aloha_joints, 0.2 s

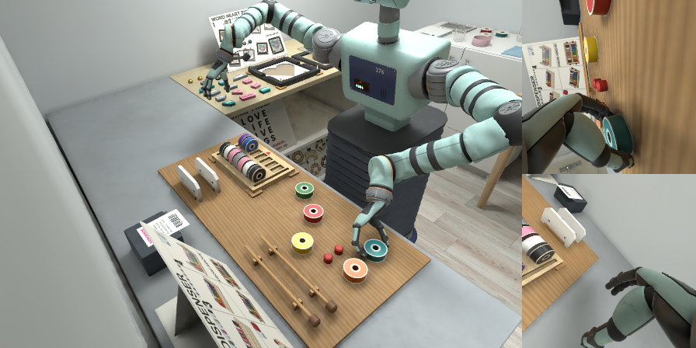R joints 75 107 -60 119 100 -63 58, 492 -383 182, 0 0 -100, 100 0 0, 68, tips 13 -1 105, 20 80 105, 6 79 105. L joints 93 78 -112 124 44 -88 91, 510 363 25, 18 68 -71, -97 25 0, 54, tips 13 -5 105, 20 -71 106, 6 -71 105. Torso joints 191. Base. Camera 1026 655 704, -44 -65 -62, -80 59 -6
[1.627, 1.367, -1.953, 2.165, 0.771, -1.536, 1.589, 0.67, 0.013, -0.005, 0.105, 0.020, -0.071, 0.106, 0.006, -0.071, 0.105, 1.304, 1.868, -1.052, 2.070, 1.749, -1.107, 1.004, 0.84, 0.013, -0.001, 0.105, 0.020, 0.080, 0.105, 0.006, 0.079, 0.105, 0.191, 0.000, 0.000, 0.000]

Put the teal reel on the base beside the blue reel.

[1.627, 1.367, -1.953, 2.164, 0.772, -1.535, 1.588, 0.46, 0.014, -0.018, 0.104, 0.020, -0.068, 0.106, 0.005, -0.066, 0.105, 1.304, 1.868, -1.051, 2.071, 1.750, -1.108, 1.005, 0.84, 0.013, -0.001, 0.105, 0.020, 0.080, 0.105, 0.006, 0.080, 0.105, 0.191, 0.000, 0.000, 0.000]
